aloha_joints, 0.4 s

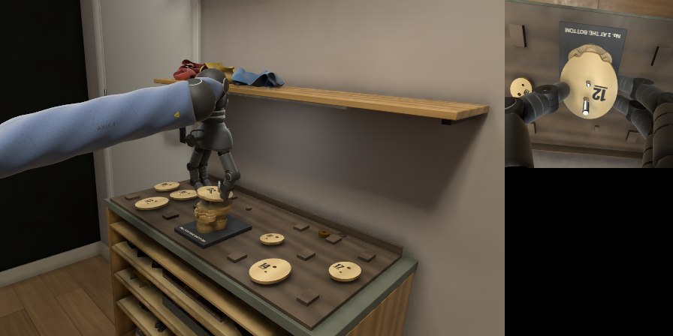R joints 33 4 22 74 -35 -107 -65, 888 -431 125, 3 -2 -100, 21 98 -1, 57, tips 0 -37 174, 15 42 178, -15 43 177. Torso joints 947. Base. Camera 178 -945 441, 83 48 -28, 50 -86 4
[0.579, 0.066, 0.389, 1.285, -0.611, -1.864, -1.138, 0.37, 0.000, -0.037, 0.174, 0.015, 0.042, 0.178, -0.015, 0.043, 0.177, 0.947, 0.000, 0.000, 0.000]

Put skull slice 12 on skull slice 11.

[0.576, 0.071, 0.399, 1.249, -0.611, -1.831, -1.146, 0.26, 0.000, -0.027, 0.174, 0.015, 0.030, 0.176, -0.015, 0.029, 0.176, 0.945, 0.000, 0.000, 0.000]
